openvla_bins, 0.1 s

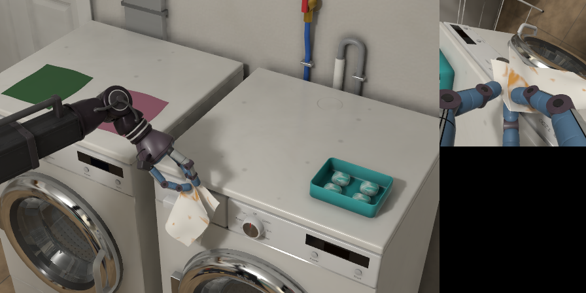R -69 83 1553, 67 71 23, -55 26 80, 11, tips 0 -23 146, 7 3 145, -10 3 147. Camera 1867, -1 -81 -58

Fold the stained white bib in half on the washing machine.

133 123 135 128 128 128 0 128 128 128 128 128 128 128 128 128
